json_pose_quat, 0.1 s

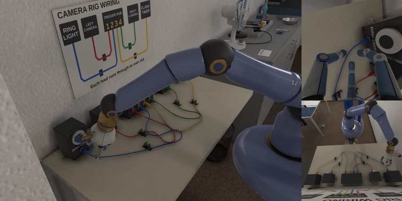R 634 369 846, 41 7 -91, 63 -74 23, 31, tips 0 -23 147, 21 12 147, -21 12 147. Base. Camera 72 730 1456, 53 -66 -54, -80 -60 -5
{"arm": {"position": [0.634, 0.369, 0.846], "rotation": [0.042, 0.909, 0.356, 0.211], "gripper": 0.031, "thumb": [0.000, -0.023, 0.147], "index": [0.021, 0.012, 0.147], "middle": [-0.021, 0.012, 0.147]}, "base": [0.000, 0.000, 0.000]}

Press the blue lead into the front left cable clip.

{"arm": {"position": [0.626, 0.357, 0.841], "rotation": [0.013, 0.910, 0.403, 0.096], "gripper": 0.032, "middle": [-0.020, 0.012, 0.146]}, "base": [0.000, 0.000, -0.001]}
